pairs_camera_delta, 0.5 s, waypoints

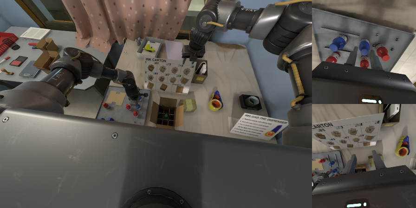R 202 -264 652, 4 17 98, 100 1 -4, 46. L -152 -1 843, 0 42 91, -14 90 -41, 36. Base. Camera 873, 0 -42 -91

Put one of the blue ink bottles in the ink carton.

R: position x=+0 y=+0 z=+0 | L: position x=+0 y=+4 z=+8 rotation rx=+0.2 ry=+0.2 rz=+0.3 grip=-36 | base forward=+0 left=+0 turn_left=+0.0
